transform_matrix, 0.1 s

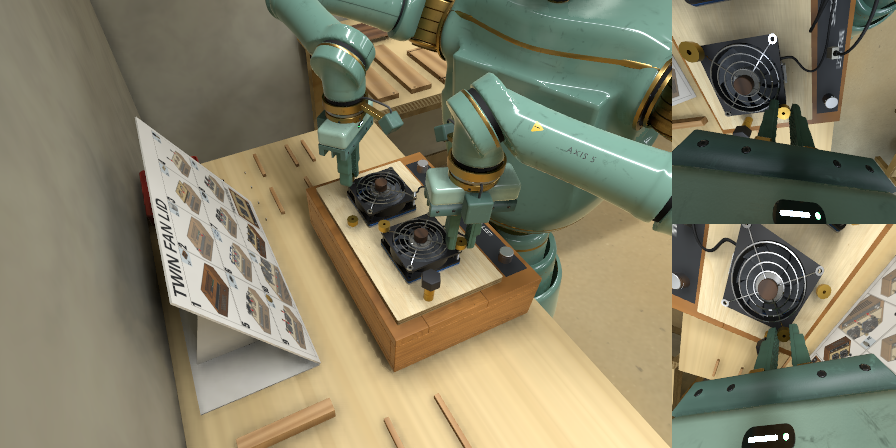R 439 -130 165, 0 1 -100, 93 37 1, 17. L 431 98 165, -1 -1 -100, -76 65 0, 17. Base. Camera 844 323 660, -44 -55 -71, -73 68 -6
right matrix: -0.371 0.929 0.003 0.439 0.929 0.371 0.006 -0.130 0.004 0.005 -1.000 0.165; gripper: 0.017
left matrix: -0.651 -0.759 -0.005 0.431 -0.759 0.651 -0.006 0.098 0.008 0.000 -1.000 0.165; gripper: 0.017
base: 0.000 0.000 0.000

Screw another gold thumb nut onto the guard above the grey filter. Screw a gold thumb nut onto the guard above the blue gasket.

right matrix: 0.108 0.994 -0.003 0.440 0.994 -0.108 0.005 -0.130 0.004 -0.004 -1.000 0.165; gripper: 0.000
left matrix: -0.931 -0.365 0.001 0.434 -0.365 0.931 -0.003 0.102 0.001 -0.004 -1.000 0.166; gripper: 0.000
